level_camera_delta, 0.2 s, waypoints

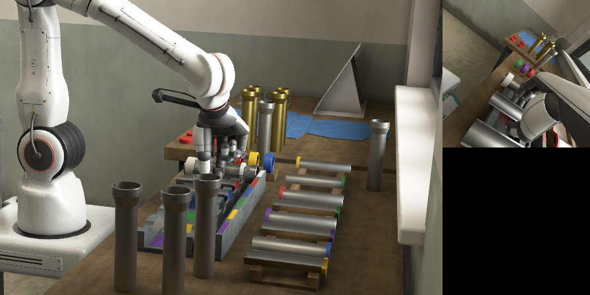R -6 453 1618, 0 100 1, 22 -1 98, 46, tips 22 33 177, 34 101 178, 9 98 177, -14 58 87, -31 56 78. Camera 495, 1 23 97, 100 -5 0

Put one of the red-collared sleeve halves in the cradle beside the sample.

R500500501500500500503t500500500i500500500m500507501r500500502l501499503
